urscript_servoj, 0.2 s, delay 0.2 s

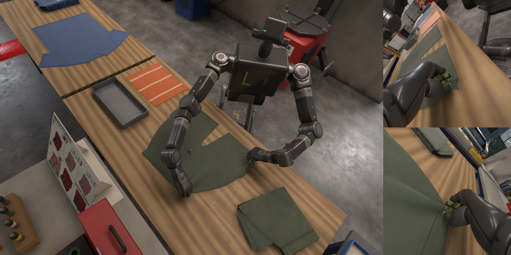R joints 79 24 -54 24 90 -63 -62, 709 -300 16, 7 0 -100, 68 73 4, 1, tips 16 45 121, 20 62 125, 4 60 125, -13 56 121, -28 57 109. L joints 64 21 -54 77 94 -95 -77, 467 53 15, -2 -4 -100, 57 82 -5, 0, tips 17 -46 121, 25 -58 125, 4 -58 125, -13 -54 122, -28 -56 110. Torso joints 231. Base. Camera 1101 -270 1095, -59 -4 -81, -15 99 6
servoj([1.3843, 0.4270, -0.9383, 0.4149, 1.5688, -1.0925, -1.0779]) # right
rq_move(252) # right
set_thumb([0.016, 0.045, 0.121]) # right
set_index([0.020, 0.062, 0.125]) # right
set_middle([0.004, 0.060, 0.125]) # right
set_ring([-0.013, 0.056, 0.121]) # right
set_little([-0.028, 0.057, 0.109]) # right
servoj([1.1115, 0.3680, -0.9454, 1.3364, 1.6466, -1.6567, -1.3379]) # left
rq_move(255) # left
set_thumb([0.017, -0.046, 0.121]) # left
set_index([0.025, -0.058, 0.125]) # left
set_middle([0.004, -0.058, 0.125]) # left
set_ring([-0.013, -0.054, 0.122]) # left
set_little([-0.028, -0.056, 0.110]) # left
set_torso([0.231])
set_base([0.000, 0.000, 0.0000])

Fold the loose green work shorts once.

servoj([1.3755, 0.4542, -0.9401, 0.4791, 1.5603, -1.0936, -1.0407]) # right
rq_move(255) # right
set_thumb([0.020, 0.073, 0.105]) # right
set_index([0.020, 0.039, 0.116]) # right
set_middle([0.004, 0.049, 0.121]) # right
set_ring([-0.013, 0.054, 0.122]) # right
servoj([1.1303, 0.3693, -0.9366, 1.3863, 1.6556, -1.6747, -1.2764]) # left
set_thumb([0.021, -0.075, 0.104]) # left
set_index([0.020, -0.039, 0.117]) # left
set_middle([0.005, -0.046, 0.120]) # left
set_ring([-0.013, -0.052, 0.122]) # left
set_little([-0.028, -0.053, 0.110]) # left
set_base([0.000, 0.000, 0.0002])
